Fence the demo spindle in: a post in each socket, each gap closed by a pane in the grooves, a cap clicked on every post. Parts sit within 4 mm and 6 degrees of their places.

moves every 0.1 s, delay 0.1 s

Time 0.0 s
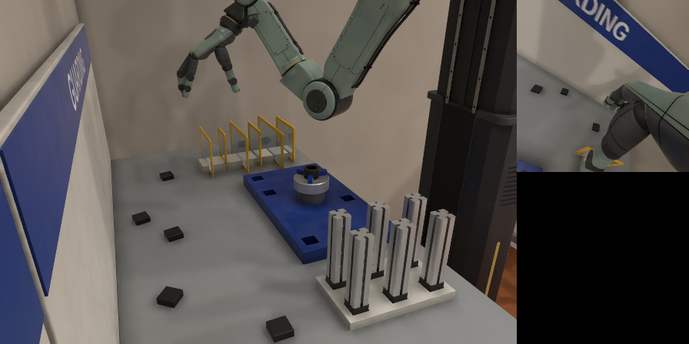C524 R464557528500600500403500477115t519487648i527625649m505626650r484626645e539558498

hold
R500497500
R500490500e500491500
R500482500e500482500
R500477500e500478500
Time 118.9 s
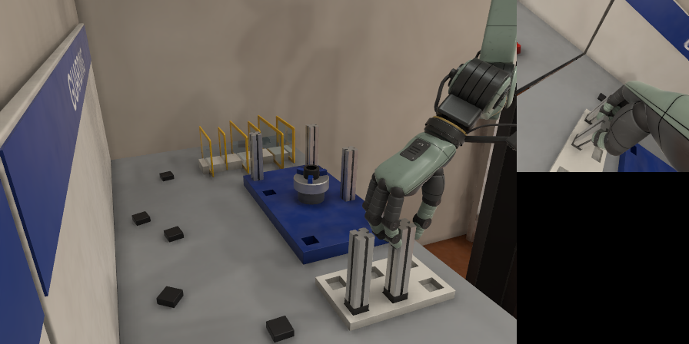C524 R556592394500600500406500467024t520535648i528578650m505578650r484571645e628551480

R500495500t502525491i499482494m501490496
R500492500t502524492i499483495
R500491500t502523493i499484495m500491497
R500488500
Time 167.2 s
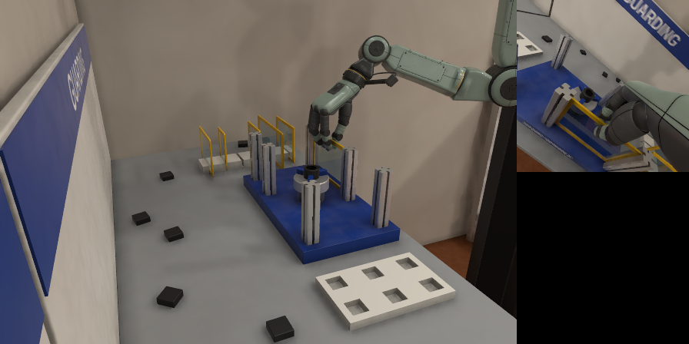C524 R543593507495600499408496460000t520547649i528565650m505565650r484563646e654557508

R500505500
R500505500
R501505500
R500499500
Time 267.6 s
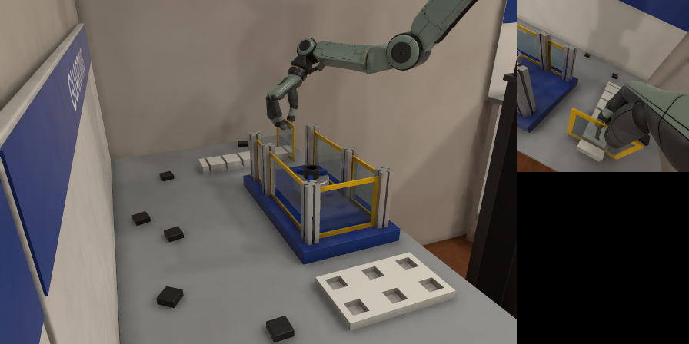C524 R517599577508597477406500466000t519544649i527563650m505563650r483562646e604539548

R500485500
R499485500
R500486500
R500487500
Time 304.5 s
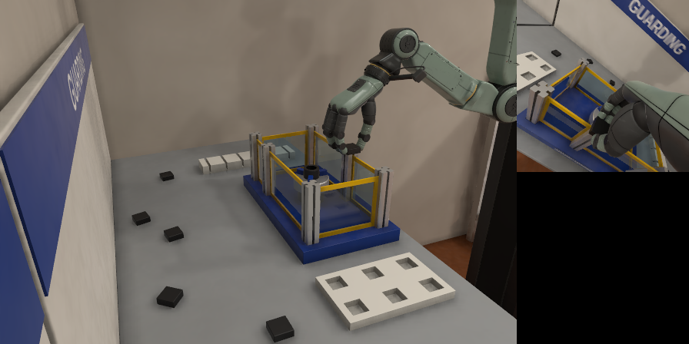C524 R552585484498600499406498466031t519531648i527580650m506581650r484574645e655568511

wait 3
R500501500
R500502500
R500503500
R501502500
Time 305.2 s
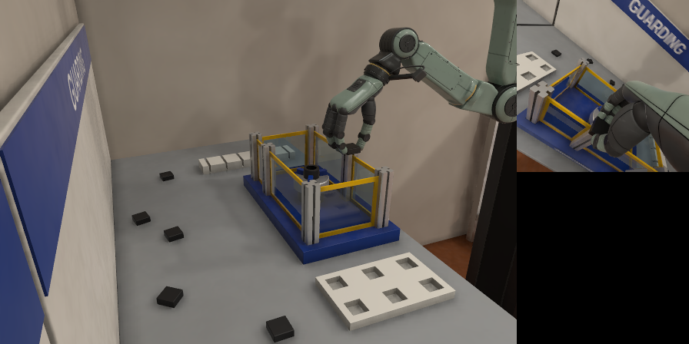C524 R552585484498600499406498466031t519531648i527580650m506581650r484574645e654568511

R501501500
R500500500
R500499500t503524493
hold
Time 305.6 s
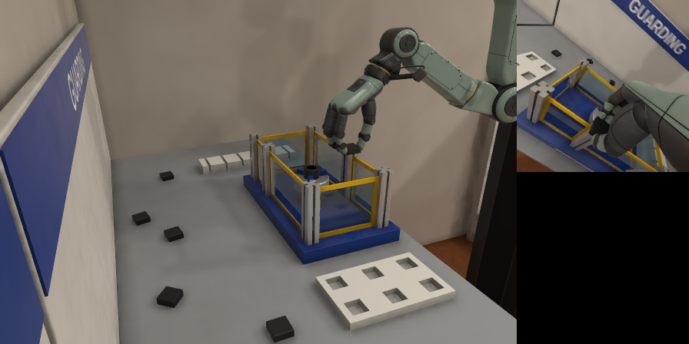C524 R552585484499600499406499466031t519531648i527580650m506581650r484574645e654568511

hold
hold
hold
hold
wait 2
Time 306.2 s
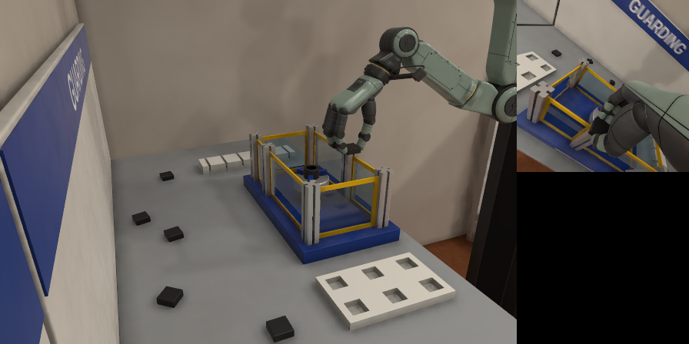C524 R552585484499600499406498466031t520531649i527580650m506581650r484574645e655568511

hold
hold
R500501500
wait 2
Rt502519496i499488497m500493498
Rt500506499i500496499m500498499
Rt500499500i500501500m500501500
Rr500501500
Ri500501500m500501500r500502500
Rt500499500m500501500
Rt500497500i500503500m500503500r500504500
Rt500493500i500507500m500507500r500509500
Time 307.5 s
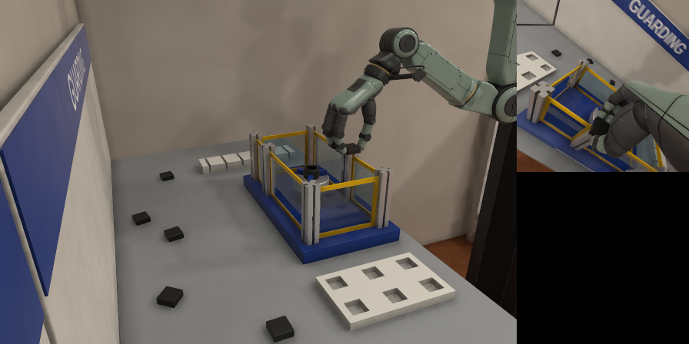C524 R552585484499600499406499466036t520528649i527583650m506583650r484576645e655568511

Rt500491500i500510500m500509500r500511500
R500500500t500494500i500507500r500512500
Rr500509500
hold
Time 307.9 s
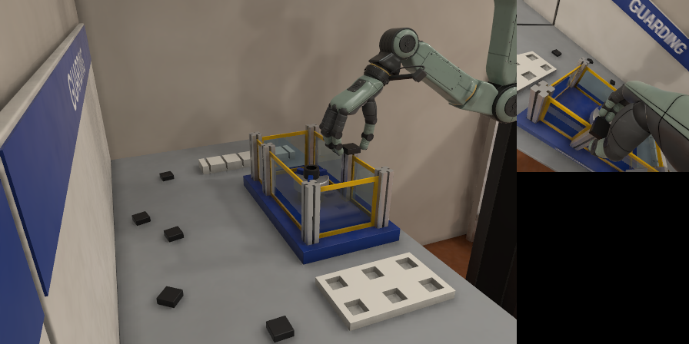C524 R552585484499600499406499466053t519520649i527592650m506592650r484590645e655568511

hold
Rr500501500
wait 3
R500497500
R500493500
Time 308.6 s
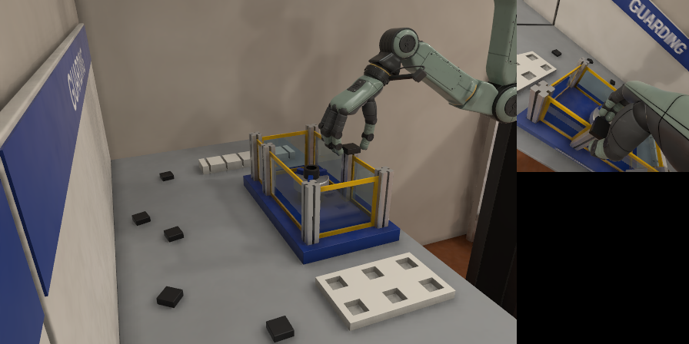C524 R552585484499600499406499466054t520520649i527592650m506592650r484592645e655568511

R499488500
R499485500
R500487500
R500491500
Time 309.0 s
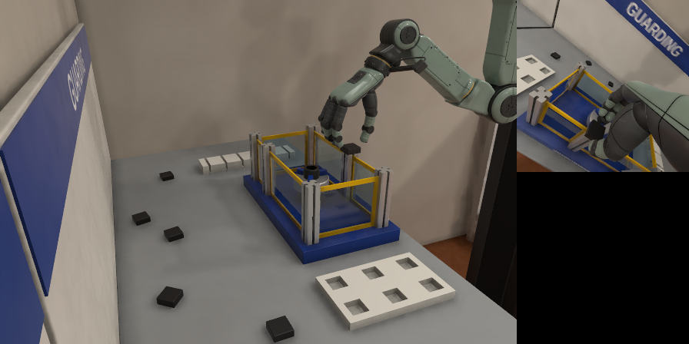C524 R552579484499600499406498466054t520520649i527592650m506592650r484593645e651568510

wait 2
R500500500
hold
R500499499
R498497495
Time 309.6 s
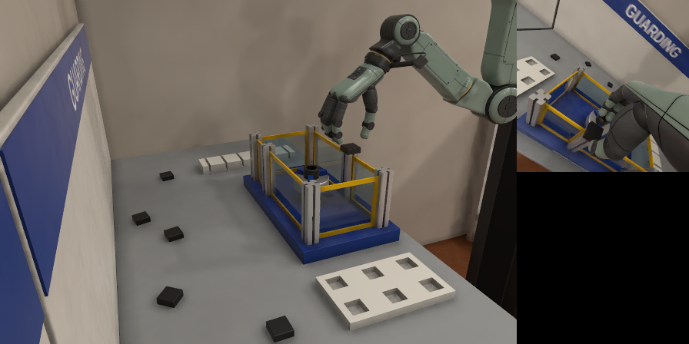C524 R552578484499600499406499466054t520520649i527592650m506592650r484593645e650568510

R495494488
R490493477
R486495468
R483498463
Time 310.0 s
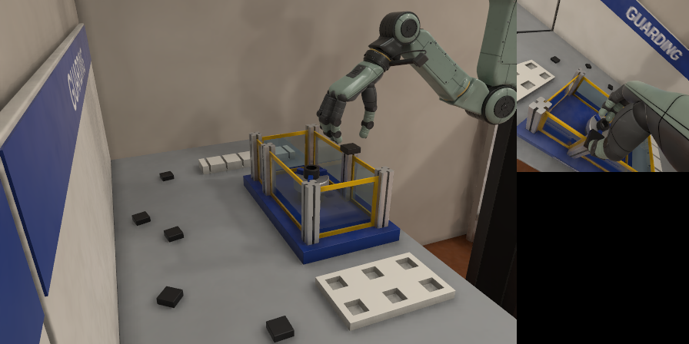C524 R549576476499600500406499466054t520520649i527592650m506592650r484593645e642568508

R482500461
R481500460
R481499459
R481500458
